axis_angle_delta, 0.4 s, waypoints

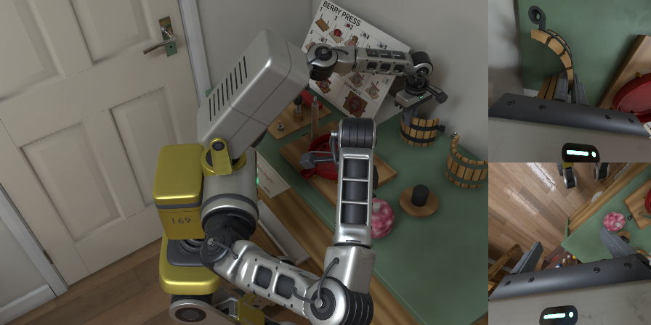R 301 -160 371, 0 0 -100, 0 100 0, 110. L 580 401 91, 0 -1 -100, -85 -53 1, 8. Base. Camera 166 -804 1198, -7 69 -72, 100 1 -9

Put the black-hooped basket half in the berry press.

left position: -0.2 -0.1 5.1; rotation: 0.15 -0.27 -0.95 2.4; gripper: 0.0
base: 0.0 0.0 0.0
